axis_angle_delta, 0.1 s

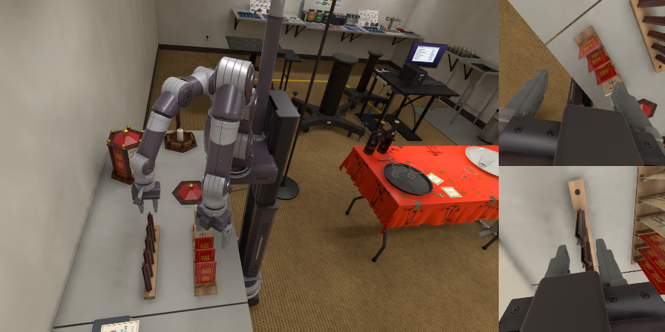R 374 183 236, 0 1 -100, -100 0 0, 40. L 153 420 361, 0 0 -100, 71 -71 0, 94. Base. Camera 232 961 1105, -22 -74 -63, -97 18 13

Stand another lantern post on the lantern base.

right position: 0.0 0.0 -0.3
left position: 0.0 0.0 0.0
base: 0.0 0.0 0.0
